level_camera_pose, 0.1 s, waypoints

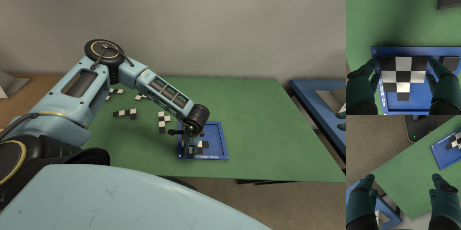R 452 228 100, -1 100 0, -83 -1 55, 112, tips 19 -66 131, 19 66 131, -19 66 131, -19 -66 131. L 72 523 190, 0 100 0, 4 0 100, 105, tips 19 61 131, 19 -60 132, -19 -60 132, -19 60 131. Base. Head 21 56. Camera 551, 0 83 55, 100 0 0
R613557275499600500417499555112t500500500i500500500m500500500r500500500 L518631297500600500504500600105t500500500i500500500m500500500r500500500 B500500500 E500500

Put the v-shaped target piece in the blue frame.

L518631298500600500504500600108t500501500i500498500m500497500r500502500 E497499
